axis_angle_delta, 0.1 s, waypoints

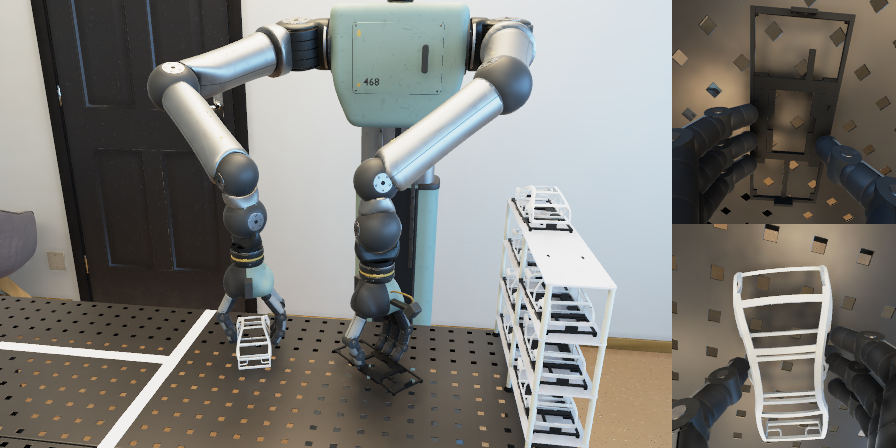R 526 -244 40, -1 0 -100, -29 96 0, 59, tips 0 -36 149, 23 43 147, 0 41 149, -23 43 146. L 570 -5 44, 1 0 -100, 70 -71 0, 45, tips 0 34 145, 23 -29 147, 0 -29 147, -23 -29 147. Camera 1452 57 594, -93 -14 -33, -15 99 0

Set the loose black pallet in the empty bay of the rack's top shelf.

right position: 0.2 2.0 2.0; rotation: 0.01 0.00 1.00 16.9; gripper: 4.5; thumb: 0.0 0.3 0.0; index: 0.0 0.0 0.0; middle: 0.0 -0.5 0.0; ring: 0.0 0.0 0.0
left position: 1.8 1.3 8.0; rotation: 0.00 0.00 -1.00 10.2; gripper: 3.0; thumb: 0.0 -1.4 -0.4; index: 0.0 0.7 -0.2; middle: 0.0 0.7 -0.2; ring: 0.0 0.7 -0.2
